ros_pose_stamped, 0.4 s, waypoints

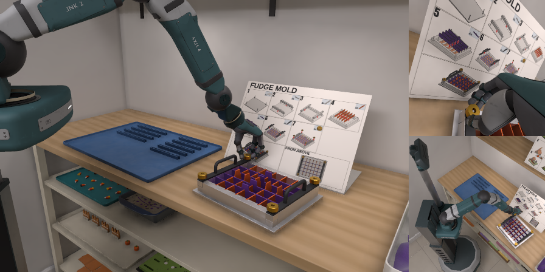R 639 258 914, -3 12 -99, 98 22 0, 18, tips 12 29 124, 25 60 125, 6 63 125. Base. Camera 437 -696 1309, 6 94 -33, 100 -7 0
pose: {position: {x: 0.6393, y: 0.2577, z: 0.9138}, orientation: {x: -0.624, y: -0.778, z: -0.040, w: 0.049}}
gripper: {position: 0.0175}
thumb: {thumb_x: 0.0116, thumb_y: 0.0294, thumb_z: 0.1238}
index: {index_x: 0.0253, index_y: 0.0605, index_z: 0.1251}
middle: {middle_x: 0.0064, middle_y: 0.0634, middle_z: 0.1249}
base: {forward: 0.0000, left: 0.0000, turn_left: 0.000}

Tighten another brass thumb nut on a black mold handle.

pose: {position: {x: 0.6402, y: 0.2565, z: 0.9130}, orientation: {x: -0.575, y: -0.818, z: -0.010, w: 0.015}}
gripper: {position: 0.0266}
thumb: {thumb_x: 0.0114, thumb_y: 0.0255, thumb_z: 0.1236}
index: {index_x: 0.0254, index_y: 0.0651, index_z: 0.1252}
middle: {middle_x: 0.0065, middle_y: 0.0673, middle_z: 0.1250}
base: {forward: 0.0000, left: 0.0000, turn_left: 0.001}
